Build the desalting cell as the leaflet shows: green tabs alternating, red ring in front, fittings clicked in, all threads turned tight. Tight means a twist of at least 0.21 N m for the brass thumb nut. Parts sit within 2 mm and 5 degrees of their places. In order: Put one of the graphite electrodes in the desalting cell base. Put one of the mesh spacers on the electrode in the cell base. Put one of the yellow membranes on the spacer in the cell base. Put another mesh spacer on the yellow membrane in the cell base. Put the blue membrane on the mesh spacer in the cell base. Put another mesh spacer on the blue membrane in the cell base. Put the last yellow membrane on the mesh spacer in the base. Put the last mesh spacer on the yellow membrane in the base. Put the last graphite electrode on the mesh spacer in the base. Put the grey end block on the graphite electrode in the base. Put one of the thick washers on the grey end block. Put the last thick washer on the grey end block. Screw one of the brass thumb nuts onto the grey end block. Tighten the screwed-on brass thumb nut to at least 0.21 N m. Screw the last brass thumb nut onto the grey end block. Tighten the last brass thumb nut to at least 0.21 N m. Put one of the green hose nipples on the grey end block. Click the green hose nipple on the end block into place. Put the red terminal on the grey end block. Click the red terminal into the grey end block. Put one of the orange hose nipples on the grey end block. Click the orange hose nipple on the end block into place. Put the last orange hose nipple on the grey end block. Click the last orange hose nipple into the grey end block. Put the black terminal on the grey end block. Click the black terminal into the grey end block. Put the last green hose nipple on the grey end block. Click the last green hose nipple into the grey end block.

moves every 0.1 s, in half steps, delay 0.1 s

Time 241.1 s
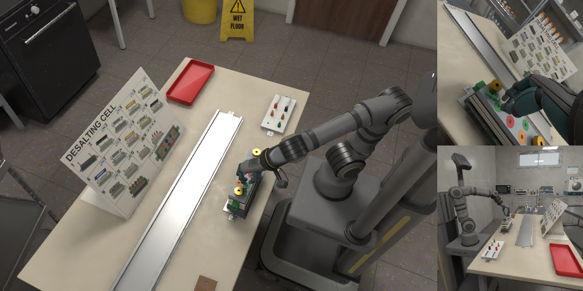C555 R524730379500600500403500523003t513531604i520547605m506547605e622676408

R504504500487500526500
R503504501487500526500
R503504501491500519500
R500506500
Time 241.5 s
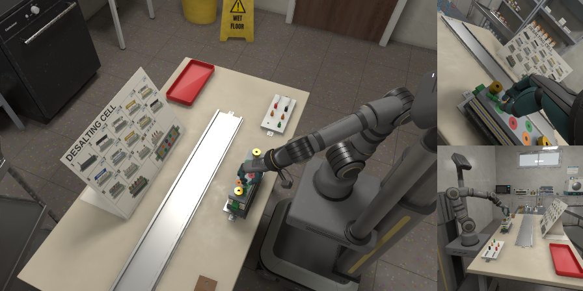C555 R524731379487599494403489523003t513531604i520547605m506547605e628677408

R498506501
hold
R498504504
hold
